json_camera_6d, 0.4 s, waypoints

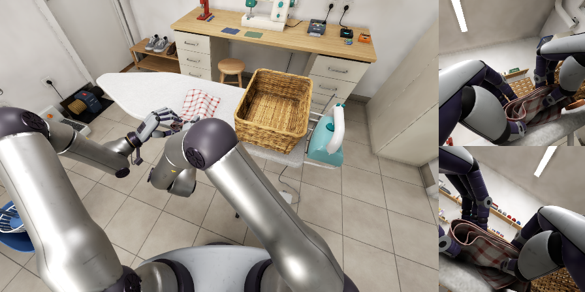R -91 -83 703, 15 -42 89, 7 -90 -44, 1, tips 17 40 138, 23 57 139, 5 57 138, -12 54 134. L -168 -84 712, 77 -10 63, -28 84 47, 29, tips 17 -28 138, 24 -74 138, 6 -73 138, -14 -77 134. Camera 1436, 0 -61 -79
{"right": {"position": [-0.091, -0.083, 0.703], "rotation": [-0.986, -0.126, 0.106, 0.068, -0.897, -0.436], "gripper": 0.001, "thumb": [0.017, 0.040, 0.138], "index": [0.023, 0.057, 0.139], "middle": [0.005, 0.057, 0.138], "ring": [-0.012, 0.054, 0.134]}, "left": {"position": [-0.168, -0.084, 0.712], "rotation": [0.579, 0.535, -0.615, -0.276, 0.839, 0.469], "gripper": 0.029, "thumb": [0.017, -0.028, 0.138], "index": [0.024, -0.074, 0.138], "middle": [0.006, -0.073, 0.138], "ring": [-0.014, -0.077, 0.134]}}

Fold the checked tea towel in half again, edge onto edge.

{"right": {"position": [-0.091, -0.083, 0.703], "rotation": [-0.986, -0.126, 0.106, 0.068, -0.897, -0.436], "gripper": 0.000, "thumb": [0.022, 0.083, 0.115], "index": [0.021, 0.030, 0.126], "middle": [0.005, 0.043, 0.130], "ring": [-0.011, 0.047, 0.131]}, "left": {"position": [-0.171, -0.087, 0.711], "rotation": [0.580, 0.534, -0.615, -0.276, 0.839, 0.469], "gripper": 0.009, "thumb": [0.016, -0.039, 0.137], "index": [0.023, -0.062, 0.137], "middle": [0.005, -0.064, 0.137], "ring": [-0.014, -0.069, 0.134]}}
